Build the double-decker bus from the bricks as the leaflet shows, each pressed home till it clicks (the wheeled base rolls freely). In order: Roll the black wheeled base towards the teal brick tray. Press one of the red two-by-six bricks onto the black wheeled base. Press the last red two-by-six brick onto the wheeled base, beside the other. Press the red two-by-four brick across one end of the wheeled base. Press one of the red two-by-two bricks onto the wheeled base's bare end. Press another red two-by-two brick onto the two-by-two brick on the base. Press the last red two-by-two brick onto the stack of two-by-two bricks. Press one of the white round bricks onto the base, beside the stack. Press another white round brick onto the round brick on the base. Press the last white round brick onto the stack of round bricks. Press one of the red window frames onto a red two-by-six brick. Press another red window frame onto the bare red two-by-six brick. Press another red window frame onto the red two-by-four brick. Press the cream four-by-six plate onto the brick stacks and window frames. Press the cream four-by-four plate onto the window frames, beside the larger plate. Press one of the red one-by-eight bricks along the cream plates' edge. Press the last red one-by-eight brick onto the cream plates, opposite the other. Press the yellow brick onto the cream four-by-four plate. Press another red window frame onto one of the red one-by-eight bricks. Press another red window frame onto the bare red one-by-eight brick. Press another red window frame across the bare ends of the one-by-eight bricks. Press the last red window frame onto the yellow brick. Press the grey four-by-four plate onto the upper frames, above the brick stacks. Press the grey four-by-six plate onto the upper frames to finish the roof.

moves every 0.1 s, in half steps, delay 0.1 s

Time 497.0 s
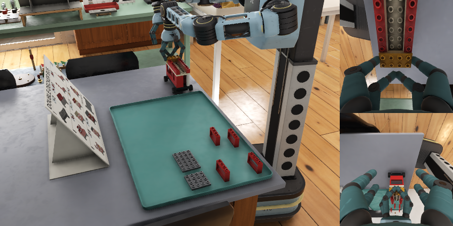C531 R491646669511594469595499530080t519452631i519548631m481548631r481452631e547608728 L499655641503600501405503470056t519534630i519462631m481495630r481504630e535602572

L502510496
L501508498
L501506498
L501506498500500500500
hold
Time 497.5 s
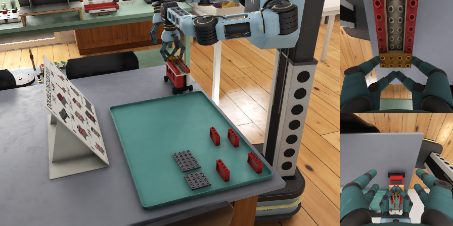C531 R491646669511594469595499530080t519452631i519548631m481548631r481452631e547608728 L500656641503600501405503470056t519534630i519462631m481495630r481504630e535602572

hold
hold
L501510498
L501516498
L501518498
